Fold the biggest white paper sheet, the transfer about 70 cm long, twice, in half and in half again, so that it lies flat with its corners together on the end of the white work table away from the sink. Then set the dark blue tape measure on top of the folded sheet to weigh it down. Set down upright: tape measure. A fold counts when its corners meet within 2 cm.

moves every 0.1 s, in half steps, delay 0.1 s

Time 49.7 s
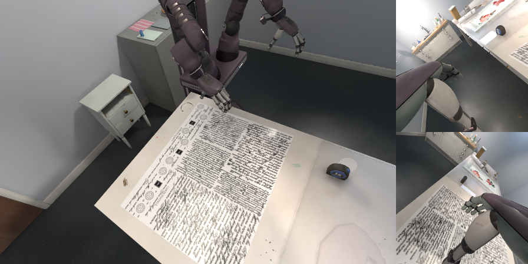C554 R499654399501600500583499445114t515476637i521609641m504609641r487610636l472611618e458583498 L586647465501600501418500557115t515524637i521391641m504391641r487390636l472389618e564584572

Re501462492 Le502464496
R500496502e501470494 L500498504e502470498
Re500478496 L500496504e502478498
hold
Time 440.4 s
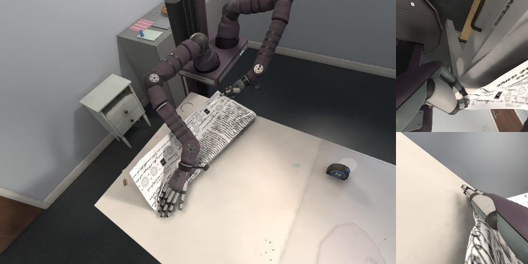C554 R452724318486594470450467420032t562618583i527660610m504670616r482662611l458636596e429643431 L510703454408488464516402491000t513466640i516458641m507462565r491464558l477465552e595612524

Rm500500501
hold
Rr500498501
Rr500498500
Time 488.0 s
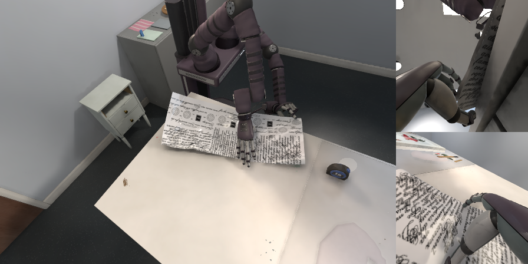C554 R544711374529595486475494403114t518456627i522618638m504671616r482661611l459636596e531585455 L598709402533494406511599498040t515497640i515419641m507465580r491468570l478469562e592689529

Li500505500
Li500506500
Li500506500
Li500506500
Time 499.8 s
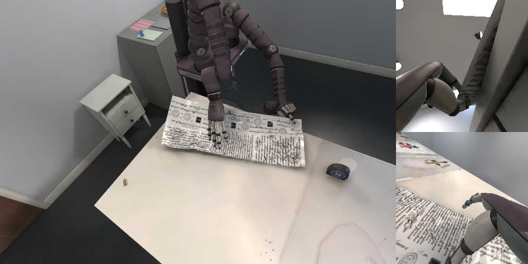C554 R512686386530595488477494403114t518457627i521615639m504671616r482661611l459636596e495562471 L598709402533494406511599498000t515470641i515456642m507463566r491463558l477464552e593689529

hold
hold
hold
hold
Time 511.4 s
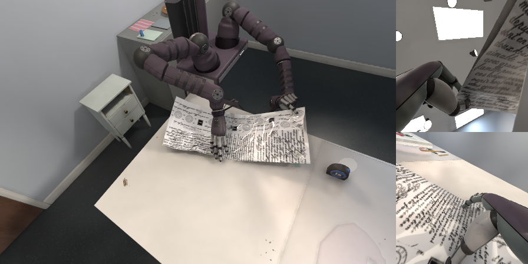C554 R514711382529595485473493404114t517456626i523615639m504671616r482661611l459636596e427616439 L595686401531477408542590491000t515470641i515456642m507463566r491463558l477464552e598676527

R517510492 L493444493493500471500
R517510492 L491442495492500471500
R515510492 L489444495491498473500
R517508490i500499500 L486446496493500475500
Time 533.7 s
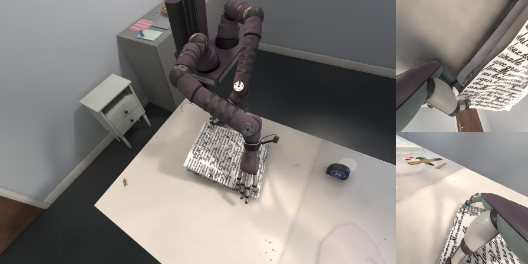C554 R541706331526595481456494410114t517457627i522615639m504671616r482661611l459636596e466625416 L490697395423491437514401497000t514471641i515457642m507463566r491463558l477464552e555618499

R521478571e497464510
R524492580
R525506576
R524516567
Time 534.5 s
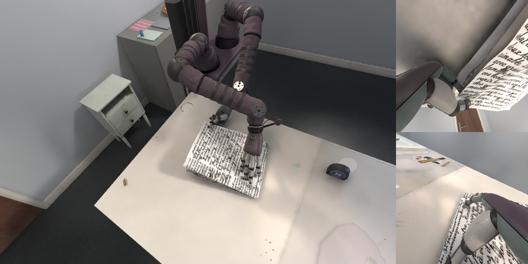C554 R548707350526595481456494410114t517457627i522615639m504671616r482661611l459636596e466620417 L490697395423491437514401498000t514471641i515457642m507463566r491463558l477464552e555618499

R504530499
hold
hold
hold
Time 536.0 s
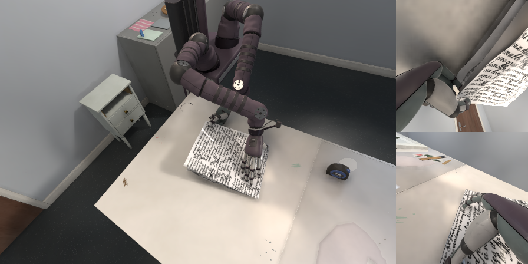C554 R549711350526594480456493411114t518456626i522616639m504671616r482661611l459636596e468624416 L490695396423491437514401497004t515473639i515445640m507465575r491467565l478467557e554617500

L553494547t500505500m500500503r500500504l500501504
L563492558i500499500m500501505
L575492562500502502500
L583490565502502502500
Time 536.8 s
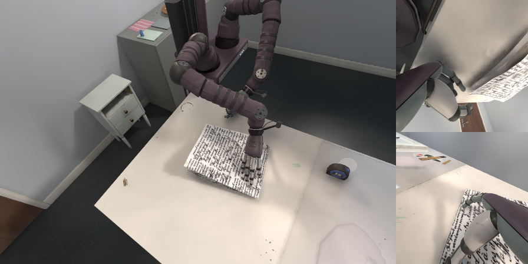C554 R549711350526594480456493410114t518456627i522616639m504671616r482661611l459636596e467624416 L517693414423489437517401496016t515481639i515435641m506465580r491468570l478468562e576608511

L611482562501504506500
L609482568503504508500
L599480577503504512500
L593478582504504515500
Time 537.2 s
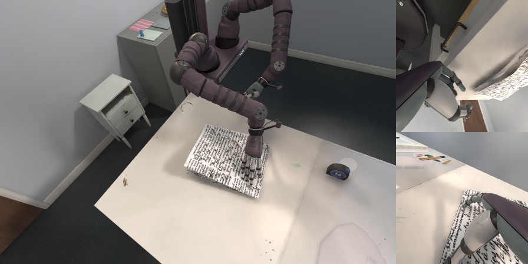C554 R549711350526594480456493410114t518456627i522616639m504671616r482661611l459636596e467624416 L536690426422487439521402494016t515481639i515435641m506465580r491468570l478468562e587605521

L586478583504504517500
L581480582506504517500
L575484580504504515500
L565488575504504515500
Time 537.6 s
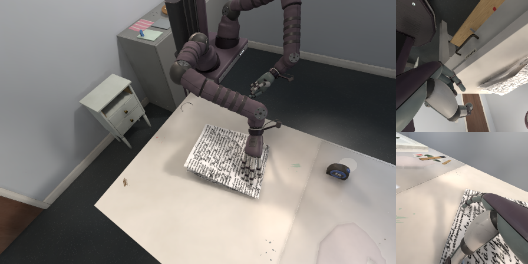C554 R549711350526594480456493410114t518456627i522616639m504671616r482661611l459636596e467624416 L552686440423481439530405491016t515481639i515435641m506465580r491468570l478468562e596602532

L556488565503504512500
L545488556503504510500
L530490536
L514494518501502504500
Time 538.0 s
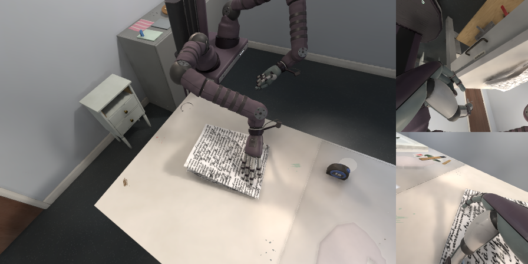C554 R549711350526594480456493411114t518456627i522616639m504671616r482661611l459636596e467624416 L562683451423477440536408488016t515481639i515435641m506465580r491468570l478468562e602601540

hold
hold
hold
R498492502
R498474502
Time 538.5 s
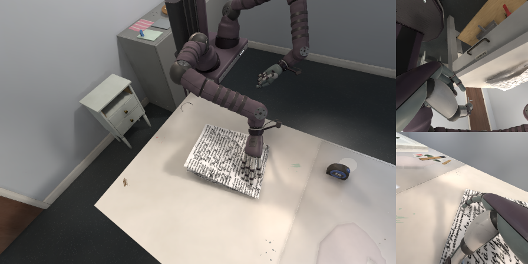C554 R549711350526594480456493410114t518456627i522616639m504671616r482661611l459636596e467624416 L563683452423477441538408487016t515481639i515435641m506465580r491468570l478468562e603601541

R498454504
R498438504
R488430501
R477432489e484460516
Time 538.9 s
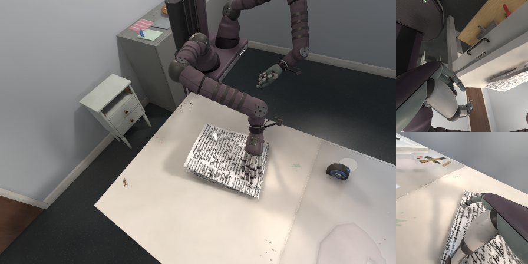C554 R549705350526595481456494410114t518457627i522615639m504671616r482661611l459636596e466620417 L563683452423477441538408487016t515481639i515435641m506465580r491468570l478468562e602601541

R460436479
R447438469
R436444464
R430452459
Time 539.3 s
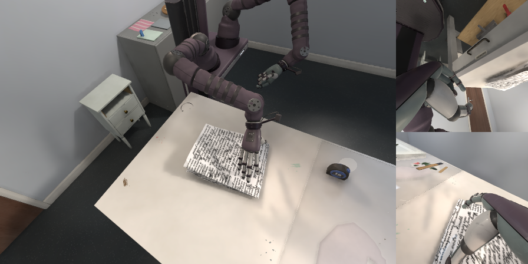C554 R541693345526595481456494410114t518457627i522615639m504671616r482661611l459636596e460612422 L563683452423477441538408487016t515481639i515435641m506465580r491468570l478468562e603601541

R432464459
R440474462
R461484477
hold
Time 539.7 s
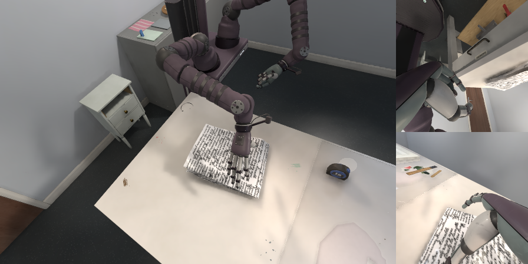C554 R531687339526595481456494410114t518457627i522615639m504671616r482661611l459636596e455611424 L563683452423477441538408487016t515481639i515435641m506465580r491468570l478468562e603601541

hold
hold
hold
R514502520
R527510540
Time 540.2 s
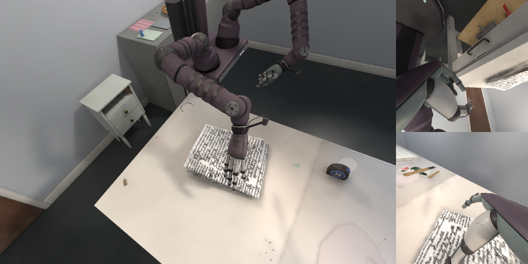C554 R529686337526595481456494410114t518457627i522615639m504671616r482661611l459636596e454610424 L563683452423477441538408487016t515481639i515435641m506465580r491468570l478468562e603601541

R543520558500498500500
R547530564
R545542562
R539550557500498500500e524512489
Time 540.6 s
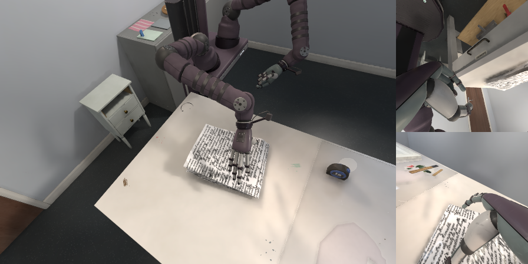C554 R535689345526595481457494410114t518457627i522615639m504671616r482661611l459636596e456610424 L563683452423477441538408487016t515481639i515435641m506465580r491468570l478468562e603601541

R529556546
R520558533
R510562517500498500500
R505564509
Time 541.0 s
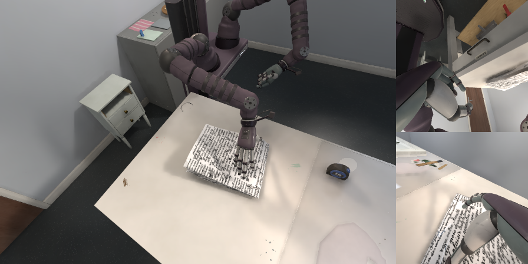C554 R541699353526595481458494410114t518457627i522615639m504671616r482661611l459636596e459613422 L563683452423477441538408487016t515481639i515435641m506465580r491468570l478468562e602601541

R500562502
R500550502
R498516504
R496480503i499500500
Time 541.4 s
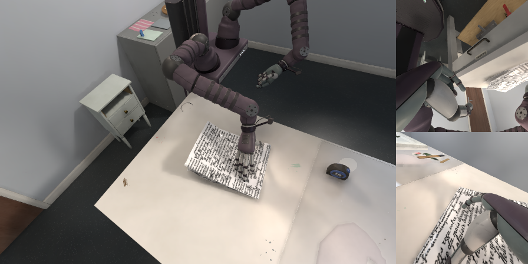C554 R541710354526595482458494409114t517457627i522615639m504671616r482661611l459636596e460619419 L563683452423477441538408487016t515481639i515435641m506465580r491468570l478468562e602601541

R492460501
R487452492
R469454476
R451460456
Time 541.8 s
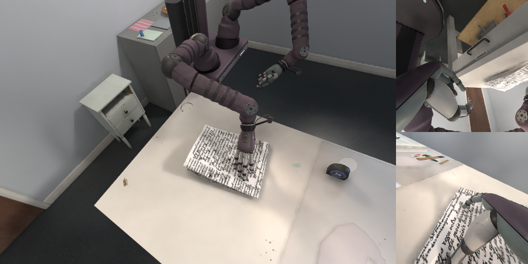C554 R540706354526595482458494409114t517457627i521615639m504671616r482661611l459636596e459617420 L563683452423477441538408487016t515481639i515435641m506465580r491468570l478468562e602601541

R433474441
R429488437
R435498442e477508505
R447506453
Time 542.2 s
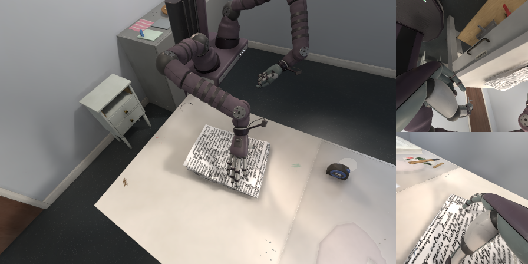C554 R530701344526595482458494409114t517457627i521615639m504671616r482661611l459636596e454615423 L563683452423477441538408487016t515481639i515435641m506465580r491468570l478468562e602601541

R467522472
R483538490
R496552500
R502552502
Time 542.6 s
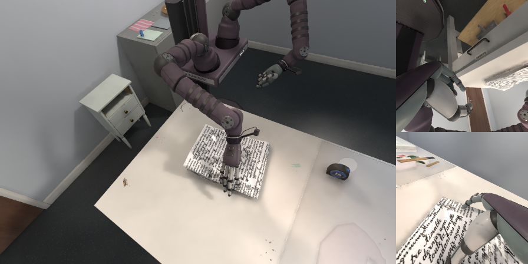C554 R523705337526595482458495409114t517457627i521615639m504671616r482661611l459636596e451618423 L563683452423477441538408487016t515481639i515435641m506465580r491468570l478468562e602601541

R501522504
R501484504
R501456504
R495446505
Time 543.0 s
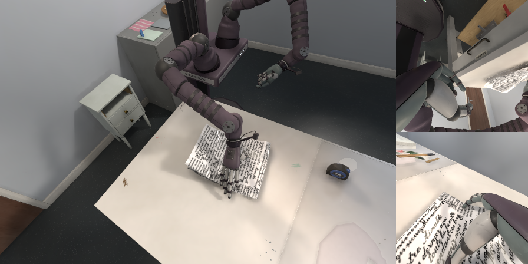C554 R524709337527595482458494409114t517457627i521616639m504671616r482661611l459636596e452620422 L563683452423477441538408487016t515481639i515435641m506465580r491468570l478468562e602601541

R474444513
R451450524
R427464533
R417482536e452456546
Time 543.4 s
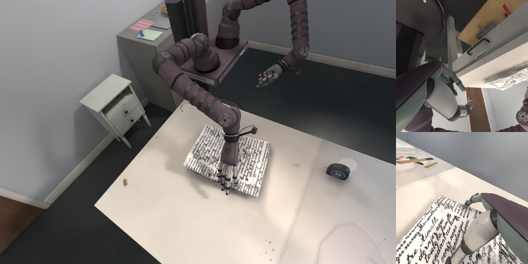C554 R520701339526595482458494409114t517457627i521615639m504671616r482661611l459636596e448614425 L563683452423477441538408487016t515481639i515435641m506465580r491468570l478468562e602601541

R428500529
R451514522
R474534513
R491550507
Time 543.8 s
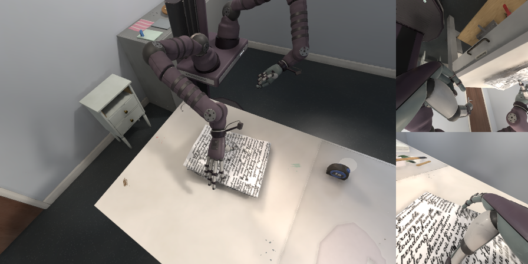C554 R508700344526595481458494409114t517457627i521615639m504671616r482661611l459636596e441608432 L563683452423477441538408487016t515481639i515435641m506465580r491468570l478468562e602601541

R498562504
R500562502
R500544504
hold
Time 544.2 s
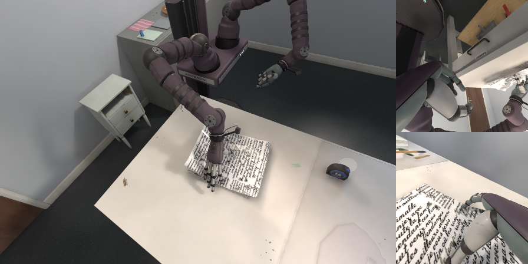C554 R506710344527595482458494409114t517457627i521616639m504671616r482661611l459636596e440614430 L563683452423477441538408487016t515481639i515435641m506465580r491468570l478468562e602601541

hold
hold
hold
hold
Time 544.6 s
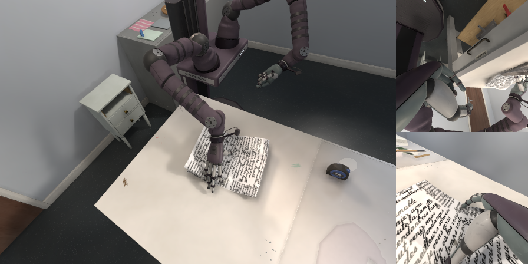C554 R506711344527595481458494409114t518457627i522616638m504671616r482661611l459636596e440615429 L563683452423477441538408487016t515481639i515435641m506465580r491468570l478468562e602602541

hold
hold
hold
hold
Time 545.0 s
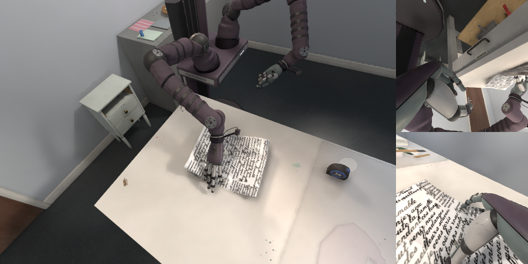C554 R506711344527595481458494409114t518457627i522616639m504671616r482661611l459636596e440615429 L563683452423477441538408487016t515481639i515435641m506465580r491468570l478468562e602602541

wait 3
R500490504
R500468502
R500446502
R495430505
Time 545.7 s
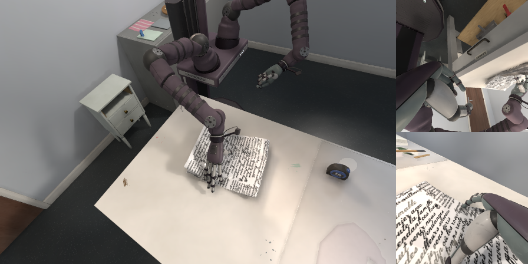C554 R506709344526595482458494409114t518457627i522616639m504671616r482661611l459636596e440614430 L563683452423477441538408487016t515481639i515435641m506465580r491468570l478468562e602602541

R472430515
R447436524
R421456533
R411480539
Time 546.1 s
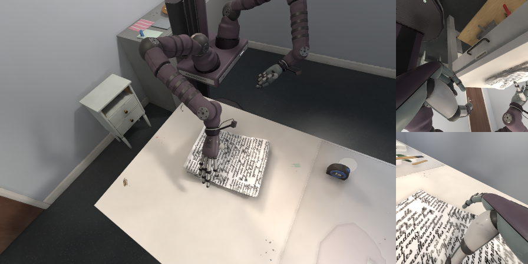C554 R501697347526595482458494409114t518457627i521615639m504671616r482661611l459636596e438606436 L563683452423477441538408487016t515481639i515435641m506465580r491468570l478468562e602601541

R425506535
R451524524
R476544513
R491562507
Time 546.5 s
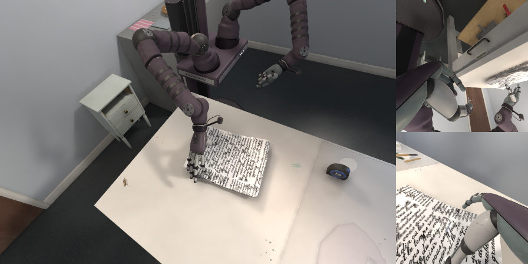C554 R489699352526595482458494409114t518457627i521615639m504671616r482661611l459636596e432600444 L563683452423477441538408487016t515481639i515435641m506465580r491468570l478468562e602601541

R498570502
R498564500
R498522500
R498476502
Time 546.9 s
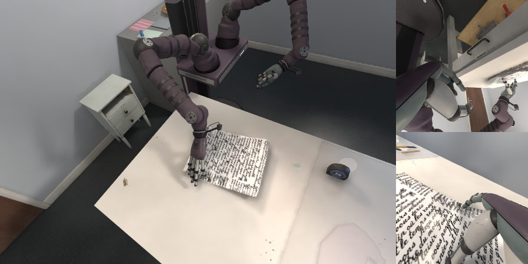C554 R488710351527595482458494409114t518457627i521615639m504671616r482661611l459636596e430609440 L563683452423477441538408487016t515481639i515435641m506465580r491468570l478468562e602601541

R498440504
R493426505
R474420511
R449424522
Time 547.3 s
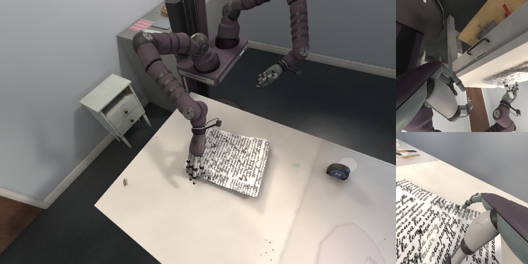C554 R487701352526595482458494409114t518457627i521615639m504671616r482661611l459636596e431603443 L563683452423477441538408487016t515481639i515435641m506465580r491468570l478468562e602601541

R419446536
R406474545
R423506539
R453530524
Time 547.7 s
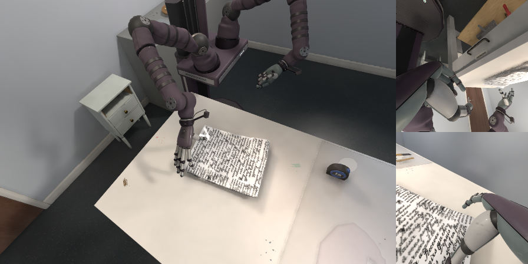C554 R472693358526595482458494409114t518457627i521615639m504671616r482661611l459636596e428592457 L563683452423477441538408487016t515481639i515435641m506465580r491468570l478468562e602601541

R483556510
R494574503
R500584502
R501582504
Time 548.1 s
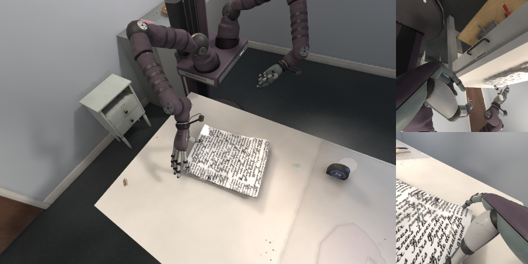C554 R470705359527595482458494409114t518457627i521615639m504671616r482661611l459636596e424600454 L563683452423477441538408487016t515481639i515435641m506465580r491468570l478468562e602601541

R501556504
hold
R500508504
hold
